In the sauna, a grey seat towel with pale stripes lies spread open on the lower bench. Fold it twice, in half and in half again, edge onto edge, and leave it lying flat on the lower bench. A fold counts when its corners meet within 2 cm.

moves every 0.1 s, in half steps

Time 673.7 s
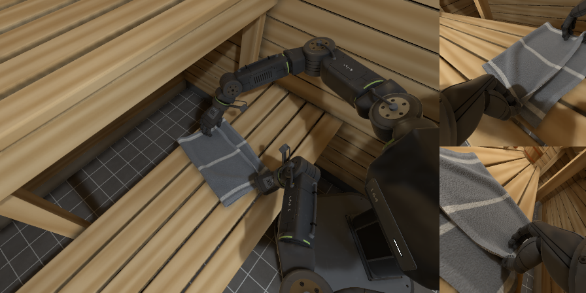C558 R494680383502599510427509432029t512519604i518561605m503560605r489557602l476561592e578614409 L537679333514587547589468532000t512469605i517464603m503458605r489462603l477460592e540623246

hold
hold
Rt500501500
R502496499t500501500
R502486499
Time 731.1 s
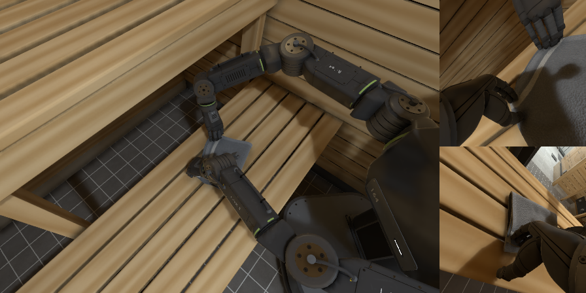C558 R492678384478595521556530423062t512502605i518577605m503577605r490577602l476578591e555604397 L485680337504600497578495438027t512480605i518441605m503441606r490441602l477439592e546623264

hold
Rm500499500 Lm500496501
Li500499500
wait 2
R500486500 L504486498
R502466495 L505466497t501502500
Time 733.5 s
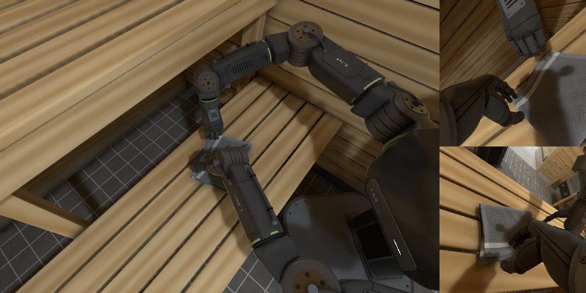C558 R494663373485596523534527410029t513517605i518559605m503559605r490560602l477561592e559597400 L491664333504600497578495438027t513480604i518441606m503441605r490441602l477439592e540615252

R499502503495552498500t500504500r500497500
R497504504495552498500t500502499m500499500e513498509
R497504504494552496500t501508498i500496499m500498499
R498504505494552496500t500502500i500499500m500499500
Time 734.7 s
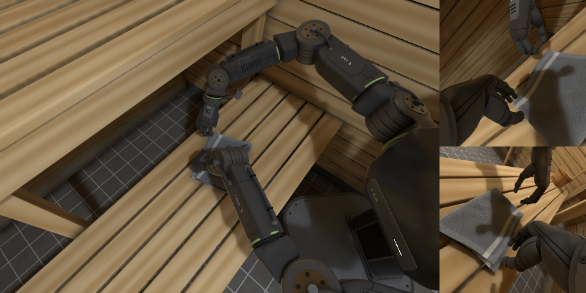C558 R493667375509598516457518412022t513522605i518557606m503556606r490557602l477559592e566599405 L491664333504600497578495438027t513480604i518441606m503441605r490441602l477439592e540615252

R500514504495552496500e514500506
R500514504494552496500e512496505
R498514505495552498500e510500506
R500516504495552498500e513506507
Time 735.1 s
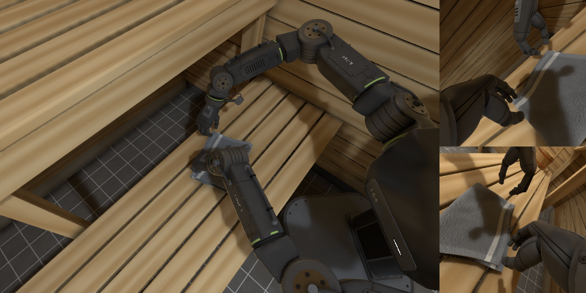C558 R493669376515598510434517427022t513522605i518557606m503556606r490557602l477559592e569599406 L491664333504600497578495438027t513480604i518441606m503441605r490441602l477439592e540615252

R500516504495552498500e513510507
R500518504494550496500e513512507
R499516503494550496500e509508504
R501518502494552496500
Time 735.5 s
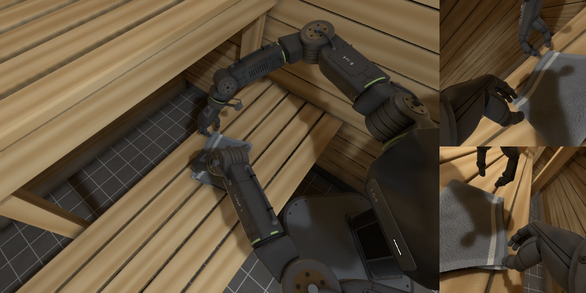C558 R493672376518598502417516447022t513522605i518557606m503556606r490557602l477559592e571600407 L491664333504600497578495438027t513480604i518441606m503441605r490441602l477439592e540615252

R501516502496550497500
R501512502497536499500
hold
hold
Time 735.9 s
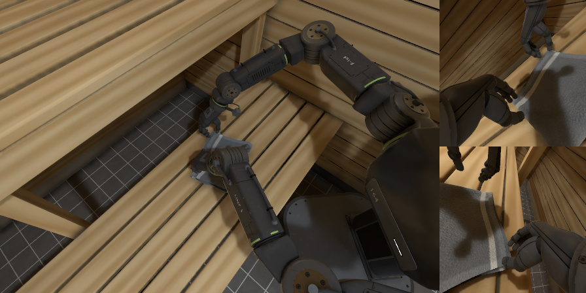C558 R493674377519598496408517465022t513522605i518557606m503556606r490557602l477559592e572600408 L491664333504600497578495438027t513480604i518441606m503441605r490441602l477439592e540615252

R502500499500504500500
hold
hold
hold
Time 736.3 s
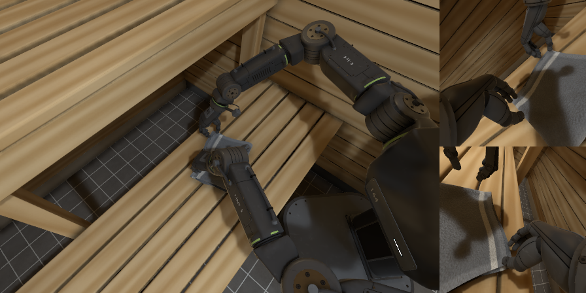C558 R493675377519598496407517467022t513522605i518557606m503556606r490557602l477559592e572600408 L491664333504600497578495438027t513480604i518441606m503441605r490441602l477439592e540615252

R502510499
R500522500500502500500
R500530500
R502530499
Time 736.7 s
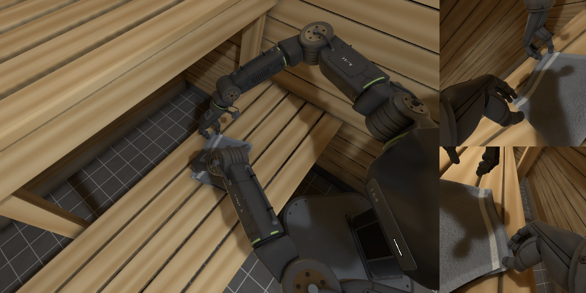C558 R493678377519598495407517468022t513522605i518557606m503556606r490557602l477559592e571601407 L491664333504600497578495438027t513480604i518441606m503441605r490441602l477439592e540615252

R502522499
R502516499
R502510499
hold
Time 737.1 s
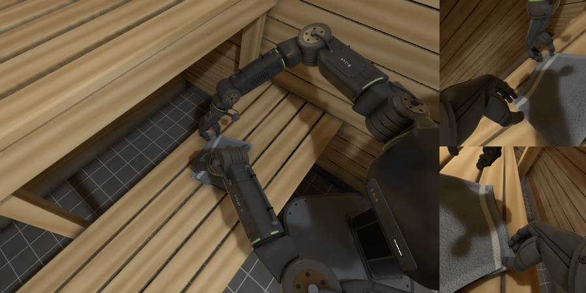C558 R493681377519598495407517468022t513522605i518557606m503556606r490557602l477559592e570602407 L491664333504600497578495438027t513480604i518441606m503441605r490441602l477439592e540615252

hold
R502502499
hold
Ri500500499
hold
R502500499
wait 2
R503500501501488502500t500494499i500505500m500506499r500506500l500505500
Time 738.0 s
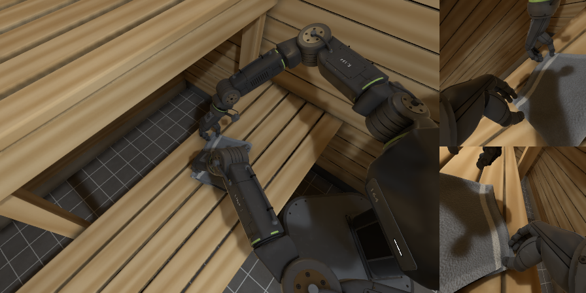C558 R493681377519598495407517468022t513522605i518557605m503556606r490557602l477559592e570602407 L491664333504600497578495438027t513480604i518441606m503441605r490441602l477439592e540615252

R504502503501474502500t500493499
R505502506500464504500t500492500m500505500
R505502506500460504500t499493500
R505500506500466504500i500502501
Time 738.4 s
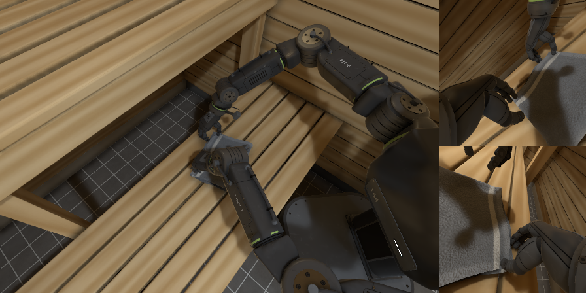C558 R493681378518598498412516454032t514517604i518560605m503562605r490563602l477564592e570603407 L491664333504600497578495438027t513480604i518441606m503441605r490441602l477439592e540615252

R505502504501474502500i500502501
R501500502501484502500t498496501i500503501
hold
R502500499t497498501
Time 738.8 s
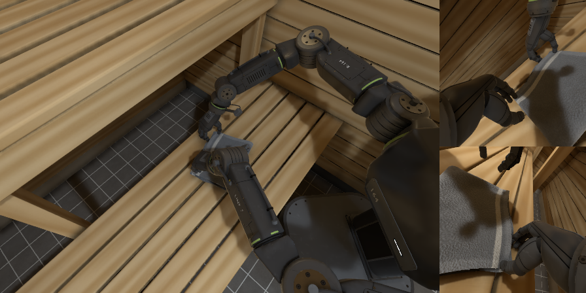C558 R493681378517598501418515445035t514514604i517562605m503562605r490563602l477564592e569604406 L491664333504600497578495438027t513480604i518441606m503441605r490441602l477439592e540615252

hold
Rt497500500
hold
Rt498500500
Rt498501500
L502500504
Rt498501500i501502500 L501512533505498506500
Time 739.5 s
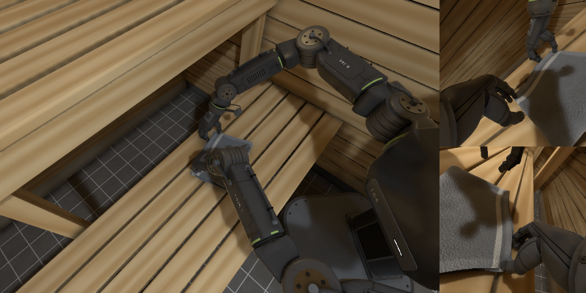C558 R493681378517598501418515444034t513515605i517562606m503562605r490563602l477564592e569604407 L491664334504600497578495438027t513480604i518441606m503441605r490441602l477439592e540615252

Rt498501500 L501526564512498510500
Rt498502500 L502542580516496514500
L500550574520496517500
L498554553523494518500
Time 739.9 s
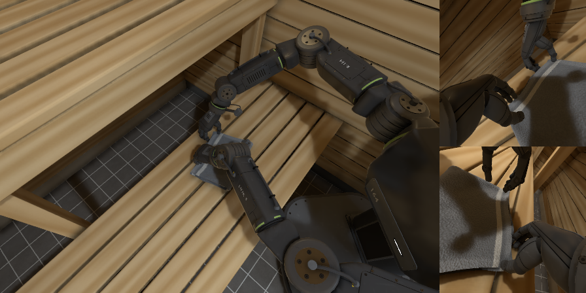C558 R493681378517598501418515444034t512516605i518562605m503562605r490563602l477564592e569604407 L491669344499600504579503439027t513480604i518441606m503441605r490441602l477439592e543619261

L495554530523496518500
Rt498502500 L493546508
Ri500502500 L490534489
L486520473
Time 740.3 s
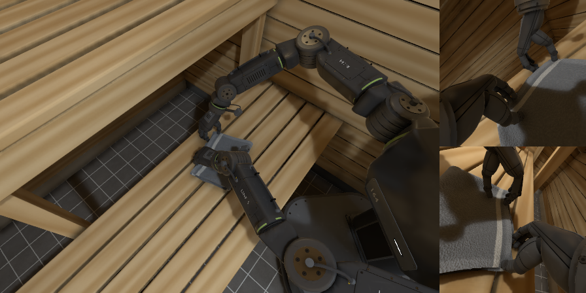C558 R493681378517598501418515444033t512516605i518562605m503562605r490563602l477564592e569604407 L489677347491599513580515441027t513480604i518441606m503441605r490441602l477439592e545625262

Rt499502500i499501500 L484510461
L481504454t499500500
L481502454
L483502457
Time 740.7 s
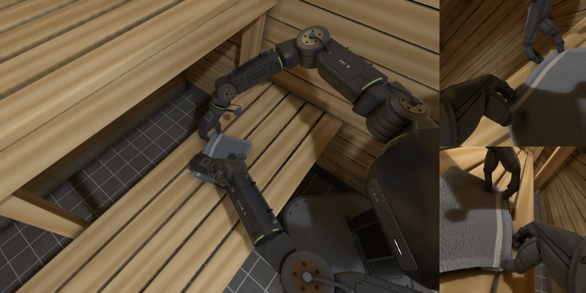C558 R493681378517598501418515444033t512516605i517562605m503562605r490563602l477564592e569604407 L486679341491599513580515441027t513480604i518441606m503441605r490441602l477439592e544626256

L484504463
L488508472
L493510481e497500490
L497508490t498501500
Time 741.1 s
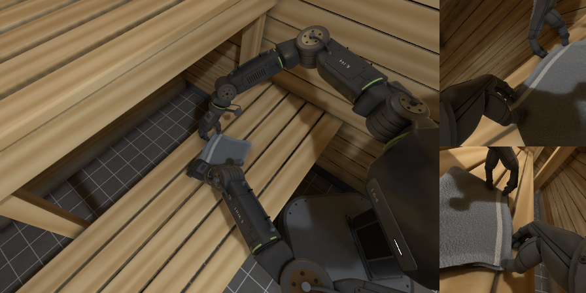C558 R493681378517598501418515444032t512517605i517563605m503562605r490563602l477564592e569604407 L484679337491599513580515441026t514479604i518441606m503441605r490441602l477439592e543627252

Rt500501500
Lt496502500
Rt500500499i501500501 Li500501500
Lm500501501
Rt499499500 Lt495503501
Rt499498500
Lt495504501
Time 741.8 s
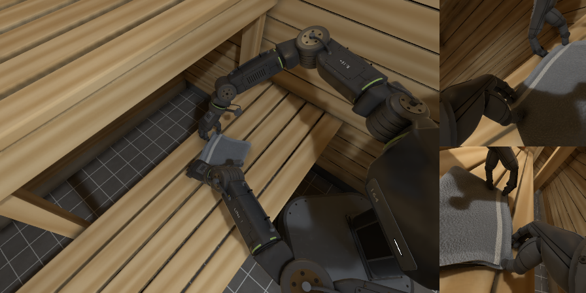C558 R493681378517599501418515444032t513518604i518562606m503562605r490563602l477564592e569604406 L484680337491599513580515441025t514479605i518441606m503441606r490441602l477439592e543626252

R502498499i500501499 L501500497t495504500i499501499
R500486500 L501488497
R499466498t499498501 L502468495t495505500
R486432489 L511434486m500500499
R472406481i500499500 L521406476501500502500i500499500
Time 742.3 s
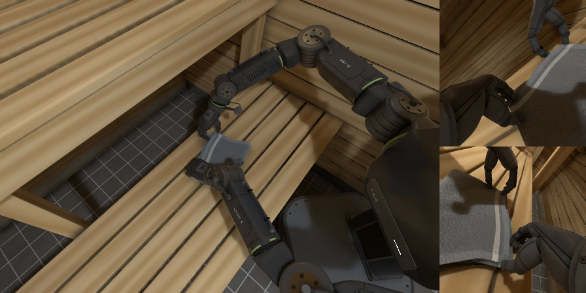C558 R493678378517598501418515444034t512516605i518563605m503562605r490563602l477564592e570603407 L484676336491599513580515441027t510482605i517442605m503442606r490441602l477439592e542625250

R460406474 L530406467t501500500i501499501e475454439
R456424471t501501500 L531424464t503498500e482464442
R467454479 L524454472t503497500
R480474488
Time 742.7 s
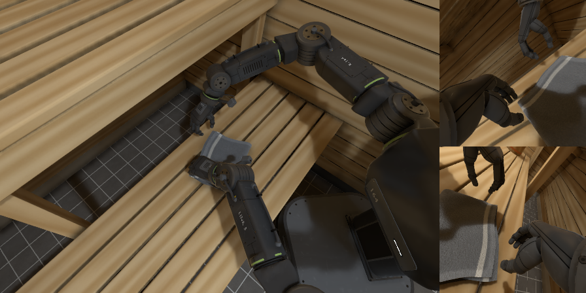C558 R486665374517598501418515444033t513516605i518562605m503562605r490563602l477564592e566600405 L488664331490599513580516442028t511482605i518441606m503442605r490441602l477439592e538619241

Lt501499500
Lt501499500
R501498497
L502498499
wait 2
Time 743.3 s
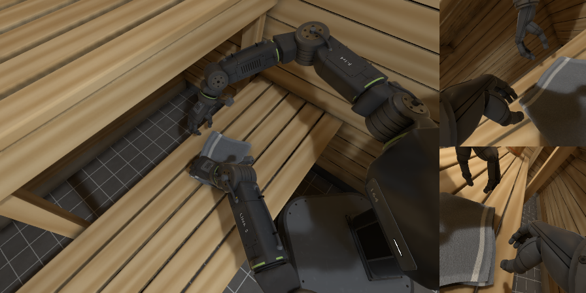C558 R485664374517599501418515444033t513516605i518562605m503562605r490563602l477564592e565599405 L489663330490599513580516441026t512480605i518441606m503442605r490441602l477439592e538618240

R506502515497494504500 L503490483
R511506535495488507500 L505480466
R517512559491480513500 L505470444
R521518577487472518500 L507462429
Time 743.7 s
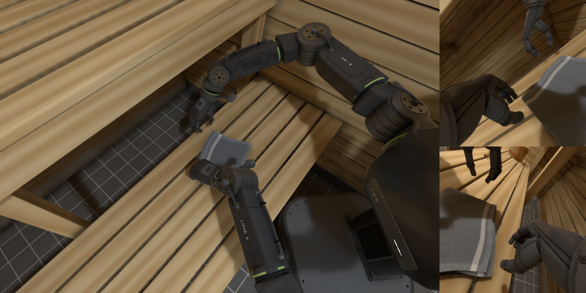C558 R486666379513599499422510438033t513516605i518562605m503562605r490563602l477564592e568601406 L489660325490599513580516442026t512480605i518441606m503441605r490441602l477439592e538618236

R524526587485468519500 L508456419
R523532589485468519500 L509454417e501476419
R521532581487470518500 L508458424e503474427
R517528568489474517500e498518496 L506466436
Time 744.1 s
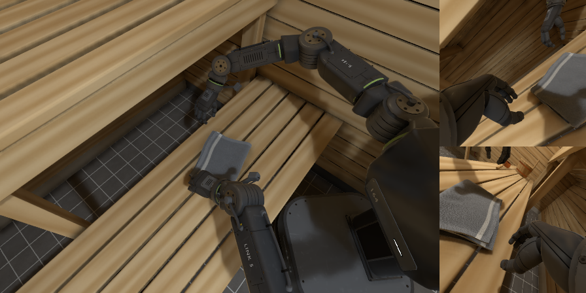C558 R489670391506600493431499427033t513516605i518562605m503562605r490563602l477564592e571605407 L490654315490599514580516442026t512480605i518441606m503441605r490441602l477439592e538614223

R512520546 L505476457
L503486476
hold
hold
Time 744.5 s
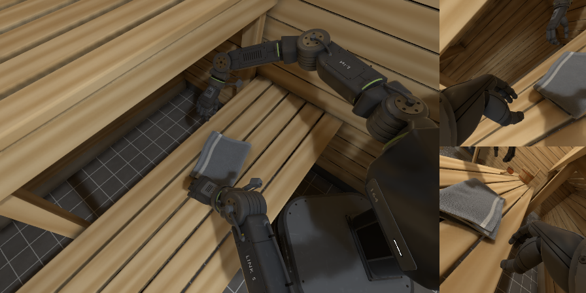C558 R490673397501599490437493423033t513516605i518562605m503562605r490563602l477564592e571606407 L491651309490599513580516442026t512480605i518441606m503441605r490441602l477439592e538612218

hold
hold
L511518517500506500500
L524536537498514501500
L541558567498526501500
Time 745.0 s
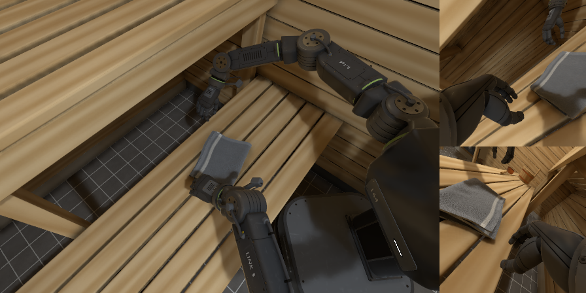C558 R490673396501600490437493423033t513516605i518562605m503562605r490563602l477564592e571606407 L492655312491599513577515438026t512480605i518441606m503441605r490441602l477439592e538614219

L553568590496534502500
L562570608496540502500
L567566618496542502500
L571556625496544502500
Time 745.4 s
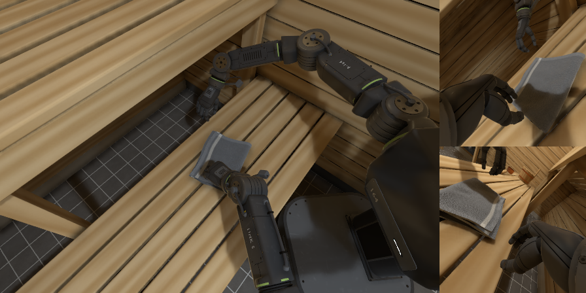C558 R490673397501600490437493423033t513516605i518562605m503562605r490563602l477564592e571606407 L501665329493599513563514424026t512480605i518441606m503441605r490441602l477439592e538619230

L573546629496544502500e515532613
L576536632496544502500e522528617
L579528628496542502500
L574520615496532502500
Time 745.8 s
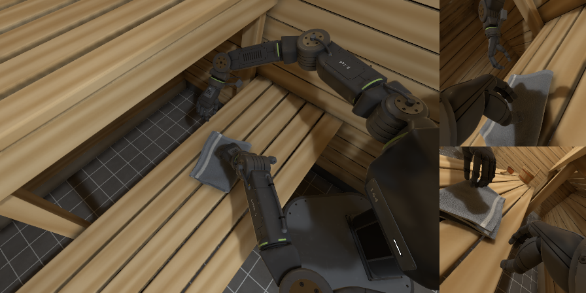C558 R490673397501600490437493423033t513516605i518562605m503562605r490563602l477564592e571606407 L513672349495599511543512411026t512480605i518441606m503441605r490441602l477439592e541623248

L567512596
L555508573e529516570
L546506555e529526553
L534510532
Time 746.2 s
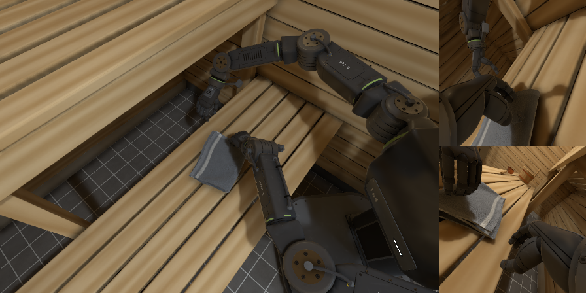C558 R490673397501600490437493423033t513516605i518562605m503562605r490563602l477564592e571606407 L521673361496599511538511408026t512480605i518441606m503441605r490441602l477439592e545626260

L528514515
L520520499
L518520495
L516518492
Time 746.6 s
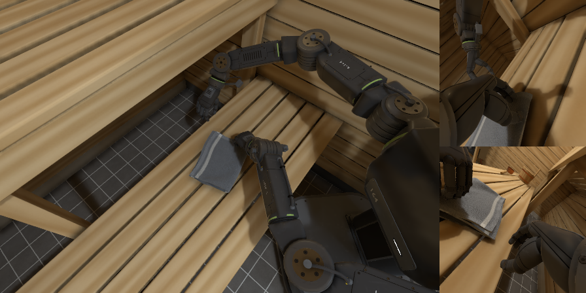C558 R490673397501600490437493423033t513516605i518562605m503562605r490563602l477564592e571606407 L524676361495599511538512408026t512480605i518441606m503441605r490441602l477439592e547629261

L514516493
L512514494
L511510495
L507506496
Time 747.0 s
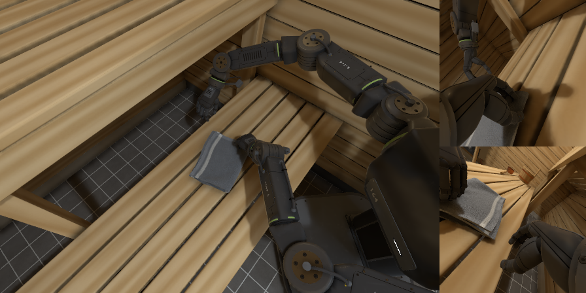C558 R490673397501600490437493423033t513516605i518562605m503562605r490563602l477564592e571606407 L526679361495599511538512408026t512480605i518441606m503441605r490441602l477439592e547631260

hold
hold
hold
R498500496496500509500
R493504495489498517500
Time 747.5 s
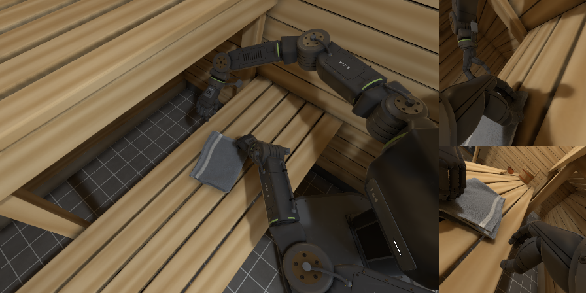C558 R490673396501599490437492423033t513516605i518562605m503562605r490563602l477564592e571606407 L526679360495599511538512408026t512480605i518441606m503441605r490441602l477439592e547631260

R487508493482498527500
R482510491477498534500
R479512490475498540500
R477512489474500540500
